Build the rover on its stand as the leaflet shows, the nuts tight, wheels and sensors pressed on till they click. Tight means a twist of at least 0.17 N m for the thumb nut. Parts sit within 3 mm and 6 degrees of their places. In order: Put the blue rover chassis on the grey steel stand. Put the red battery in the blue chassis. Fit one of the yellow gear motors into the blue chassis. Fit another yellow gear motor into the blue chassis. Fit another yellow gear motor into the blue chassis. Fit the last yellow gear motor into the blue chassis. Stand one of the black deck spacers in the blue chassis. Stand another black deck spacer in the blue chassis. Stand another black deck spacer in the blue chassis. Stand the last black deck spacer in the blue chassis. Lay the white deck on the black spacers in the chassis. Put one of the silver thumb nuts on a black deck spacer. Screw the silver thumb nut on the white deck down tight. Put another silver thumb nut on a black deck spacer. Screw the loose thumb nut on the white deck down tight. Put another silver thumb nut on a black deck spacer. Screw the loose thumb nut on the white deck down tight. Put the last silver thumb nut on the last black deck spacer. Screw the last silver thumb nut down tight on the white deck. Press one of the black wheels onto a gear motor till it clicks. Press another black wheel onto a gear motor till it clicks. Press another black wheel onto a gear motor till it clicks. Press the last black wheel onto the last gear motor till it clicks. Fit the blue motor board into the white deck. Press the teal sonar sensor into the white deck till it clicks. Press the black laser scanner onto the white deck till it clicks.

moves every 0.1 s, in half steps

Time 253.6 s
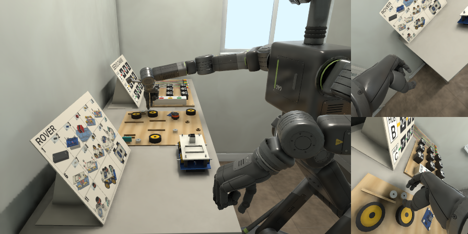C522 R461621603500600500507500600035t515522625i523572625m506572625r490540566l479540559e538558581 L531596364500600500597500477019t515476625i515428627m506457577r490460566l479461560e630540342

Lt500528501i504473501m498474543
Lt500532498i508470498m497451544
Lt500523496i506479496m501444526
Li504490497m502465506
Lm502483500
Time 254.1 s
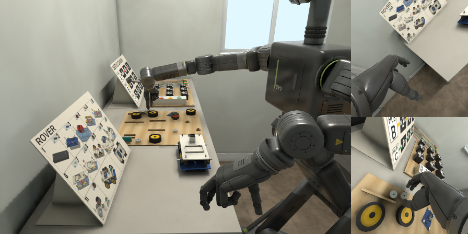C522 R461621603500600500507500600035t515522625i523572625m506572625r490540566l479540559e538558581 L531596364500600500597500477096t515512623i523397625m506398625r490460566l479461560e630540342

hold
Lm501497500
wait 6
R502514503500502500500 Lt500495501i500501500m500501500
R505530506t500504500i500497500m500497500 Lt500488502i500506501m500507500
R504534505t500506500i500495500m500495500 Lt500484501i501510500m500512500
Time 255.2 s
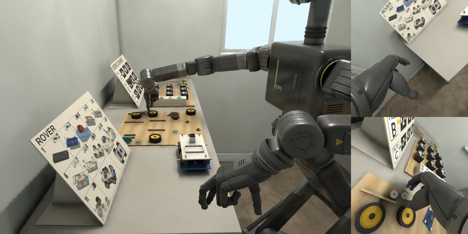C522 R461624604500600500508500600034t515522625i523571625m506571625r490540566l479540559e537560581 L531596364500600500597500477093t515507624i523401626m507396625r490460566l479461560e630540342

R502526503i500495500m500495500 Lt500486500i501506499m500512500
R503514500t500505500i500495500m500495500 Lt500489500i500504498m500512500
Rt500505500i500495500m500495500 Lt500488500i500506499m500512500
R502498499t500505500i500495500m500495500 Lt500486500i500511500m500512500
Rt500500499i500494500m500494500 Lt500487500i500512500m500512500
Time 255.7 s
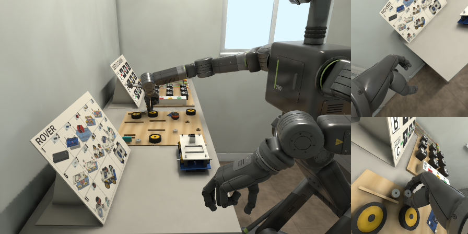C522 R462628604500600500508500600020t515529625i523564626m506564626r490540566l479540559e537562580 L531596364500600500597500477059t515488624i524412625m507415625r490460566l479461560e630540342

Rt500503499i500498499m500498499 Lt500490500i500511500m500512500
Rt501509497i500498498m500498498r500500499l500500499 Lt500491500i500512500m500512500
Rt501515497i499497499m500497498r500500497l500500497 Lt500491500i500512500m500512500
R500496500t501514497i499496499 Lt500490500i500513500m500512500
R500484500t501511497i499494499m500495498r500500497l501500497 Lt500490500i500513500m500511500
